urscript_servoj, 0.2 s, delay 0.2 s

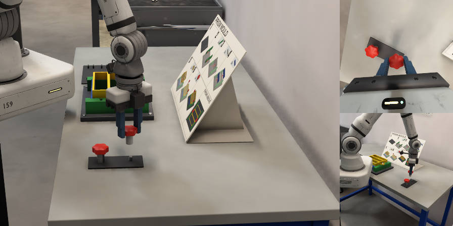R joints -16 33 124 1 24 -157, 472 116 82, -1 0 -100, 15 99 0, 39. Torso joints 606. Base. Camera 1418 -801 693, -61 69 -39, 74 67 2
servoj([-0.2724, 0.5758, 2.1631, 0.0148, 0.4107, -2.7320])
rq_move(165)
set_torso([0.606])
set_base([0.000, 0.000, 0.0000])

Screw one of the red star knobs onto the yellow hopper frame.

servoj([-0.4901, 0.4500, 2.3235, 0.0215, 0.3800, -2.7687])
rq_move(188)
